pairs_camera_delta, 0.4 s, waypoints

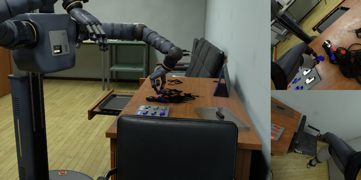R -156 -156 1104, -1 97 24, 89 12 -45, 96, tips 15 -12 123, 21 106 124, 4 106 125, -13 107 122, -28 104 102. L 124 4 1622, 11 95 30, 94 0 -35, 0, tips 15 -39 124, 16 -58 125, 7 -44 65, -10 -41 58, -21 -41 52. Base. Camera 1234, 1 -97 -24

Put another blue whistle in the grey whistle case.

R: position x=+0 y=+0 z=+0 | L: position x=-6 y=+7 z=-29 rotation rx=-4.6 ry=-32.9 rz=-11.6 thumb thumb_x=+1 thumb_y=-6 thumb_z=-2 index index_x=+1 index_y=+5 index_z=-1 middle middle_x=+0 middle_y=+0 middle_z=+0 ring ring_x=+0 ring_y=+0 ring_z=+0 little little_x=+0 little_y=+0 little_z=+0 | base forward=+0 left=+0 turn_left=+0.0
